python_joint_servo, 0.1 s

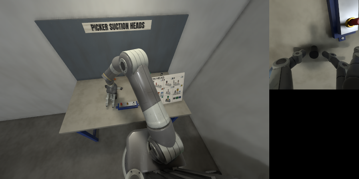R joints -21 44 12 96 -25 48 -135, 565 290 46, 0 0 -100, -95 31 0, 53, tips 0 -39 176, 30 124 157, 0 37 178, -30 125 156. Torso joints 776. Base. Head -7 52. Camera 15 148 818, 62 -8 -78, -12 -99 0
arm.servo_j([-0.365, 0.771, 0.210, 1.670, -0.441, 0.841, -2.361])
arm.gripper.move(0.053)
arm.move_thumb(0.000, -0.039, 0.176)
arm.move_index(0.030, 0.124, 0.157)
arm.move_middle(0.000, 0.037, 0.178)
arm.move_ring(-0.030, 0.125, 0.156)
torso.move(0.776)
base.move(0.000, 0.000, 0.000)
head.move(-0.121, 0.899)

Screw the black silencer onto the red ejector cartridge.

arm.gripper.move(0.043)
arm.move_thumb(0.000, -0.034, 0.176)
arm.move_index(0.030, 0.124, 0.158)
arm.move_middle(0.000, 0.032, 0.178)
arm.move_ring(-0.030, 0.126, 0.156)
